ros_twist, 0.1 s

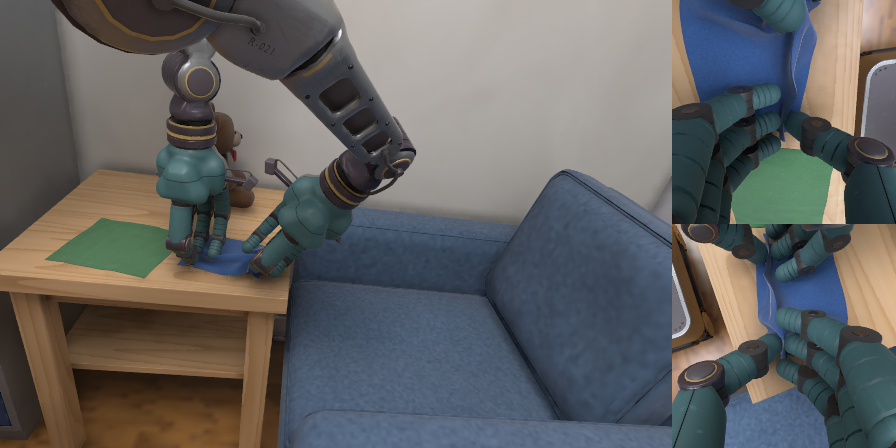R 484 499 649, -50 27 -82, 35 93 9, 0, tips 0 -16 232, 37 2 233, 0 12 235, -37 1 233. L 338 531 627, 0 0 -100, -14 -99 0, 3, tips 0 15 228, 37 -17 233, 0 -16 232, -37 -16 233. Camera 517 -210 1128, 12 87 -47, 99 -5 15

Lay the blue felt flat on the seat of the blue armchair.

right_twist: {linear: {x: 0.000, y: 0.000, z: 0.000}, angular: {x: 0.00, y: 0.00, z: 0.00}}
right_gripper: {position: 0.000}
right_thumb: {thumb_x: 0.000, thumb_y: 0.000, thumb_z: 0.000}
right_index: {index_x: 0.000, index_y: 0.000, index_z: 0.000}
right_middle: {middle_x: 0.000, middle_y: 0.000, middle_z: 0.000}
right_ring: {ring_x: 0.000, ring_y: 0.000, ring_z: 0.000}
left_twist: {linear: {x: 0.003, y: -0.002, z: 0.006}, angular: {x: 0.00, y: 0.00, z: 0.00}}
left_gripper: {position: 0.000}
left_thumb: {thumb_x: 0.000, thumb_y: 0.000, thumb_z: 0.000}
left_index: {index_x: 0.000, index_y: 0.000, index_z: 0.000}
left_middle: {middle_x: 0.000, middle_y: 0.000, middle_z: 0.000}
left_ring: {ring_x: 0.000, ring_y: 0.000, ring_z: 0.000}
